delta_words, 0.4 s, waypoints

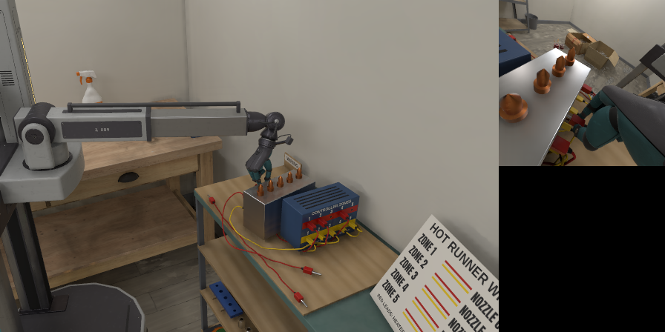R 63 915 1524, 22 97 -7, -77 13 -62, 0, tips 15 38 121, 16 62 122, 7 32 70, -8 28 63, -17 30 56. Base. Camera 1884, 1 48 88, 100 -1 0

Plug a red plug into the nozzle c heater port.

R right 7 up 1 near 5 tipaway 0 open 1t507535478i509460479m500500500r500500499l501500500 B500500500
